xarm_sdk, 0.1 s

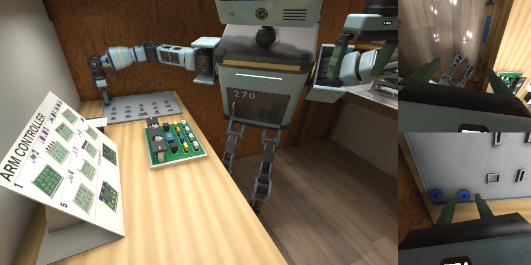R 167 -831 845, -1 0 -100, 66 75 -1, 48. L 354 241 1160, 0 0 -100, 52 -86 0, 110. Base. Camera 938 73 1293, -78 -32 -54, -38 92 0
right.set_servo_cartesian([166.7, -831.0, 844.9, -179.6, -0.5, 138.9])
right.set_gripper_position(367)
left.set_servo_cartesian([354.3, 241.3, 1159.9, -180.0, 0.1, 31.2])
left.set_gripper_position(850)
base.move(0.0, 0.0, 0.0)

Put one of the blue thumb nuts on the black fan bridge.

right.set_servo_cartesian([165.2, -831.1, 837.9, -179.6, 0.0, 139.4])
left.set_servo_cartesian([354.5, 241.2, 1159.7, -180.0, 0.1, 31.2])
